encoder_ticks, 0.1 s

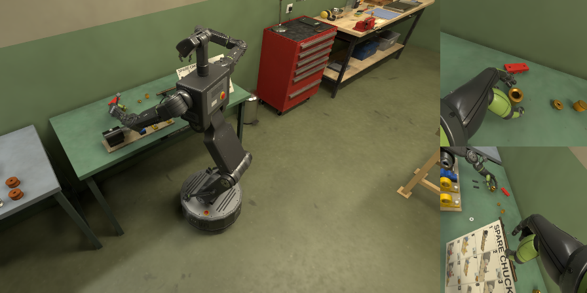R joints 88 84 -62 120 98 -75 8, 402 -319 1154, 1 0 -100, 87 50 1, 23, tips 15 21 124, 15 73 125, 6 43 74, -10 40 66, -21 39 59. L joints 55 17 -53 41 90 -26 17, 708 85 879, 13 -76 -63, -99 -17 0, 59, tips 15 -10 125, 23 -84 126, 6 -84 126, -10 -40 66, -21 -39 59. Torso joints 471. Base. Camera -697 975 1980, 37 -60 -71, -85 -53 0
3048,3007,1339,3412,3159,1197,2135,23,15,21,124,15,73,125,6,43,74,-10,40,66,-21,39,59,2668,2238,1445,2513,3070,1748,2240,59,15,-10,125,23,-84,126,6,-84,126,-10,-40,66,-21,-39,59,471,0,0,2048

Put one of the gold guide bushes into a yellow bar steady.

3047,3007,1339,3412,3159,1198,2135,23,15,21,124,15,73,125,6,44,74,-10,40,66,-21,39,59,2669,2238,1443,2513,3069,1748,2242,53,15,-15,124,23,-80,126,6,-79,126,-10,-40,66,-21,-39,58,471,0,0,2048
